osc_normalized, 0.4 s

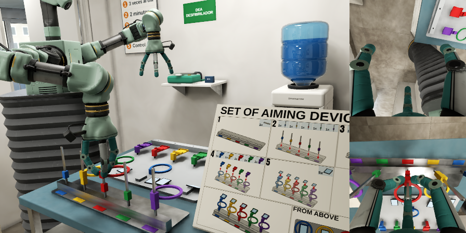R 290 -593 105, -2 -3 -100, -34 94 -2, 14, tips 0 -15 146, 13 8 146, -12 7 146. L 449 64 307, 0 0 -100, 0 -100 0, 142, tips 0 82 147, 71 -41 147, -71 -41 147. Base. Camera 455 -1375 407, 4 98 -21, 100 -6 -6

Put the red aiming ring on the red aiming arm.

[-0.004, 0.001, -0.067, 0.000, 0.000, 0.000, 1.00, 0.000, -0.011, 0.005, 0.017, 0.007, 0.011, -0.014, 0.001, 0.006, 0.000, 0.000, 0.000, 0.000, 0.000, 0.000, -1.00, 0.000, 0.000, 0.000, 0.000, 0.000, 0.000, 0.000, 0.000, 0.000, 0.000, 0.000, 0.000]
